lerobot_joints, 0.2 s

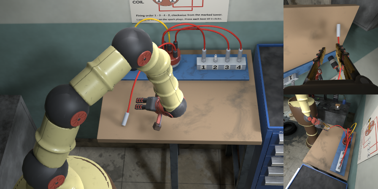R joints 58 32 32 102 77 46 -118, 454 -313 1032, 60 36 -72, 3 88 47, 39. Torso joints 442. Camera -588 -288 2455, 61 -1 -79, -11 -99 -7
{"j1.pos": 58.1, "j2.pos": 32.4, "j3.pos": 31.5, "j4.pos": 101.6, "j5.pos": 76.5, "j6.pos": 46.0, "j7.pos": -117.9, "grip.pos": 30, "t1.pos": 441.5}

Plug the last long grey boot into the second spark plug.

{"j1.pos": 55.4, "j2.pos": 30.1, "j3.pos": 31.9, "j4.pos": 106.3, "j5.pos": 75.5, "j6.pos": 40.9, "j7.pos": -110.5, "grip.pos": 30, "t1.pos": 441.5}
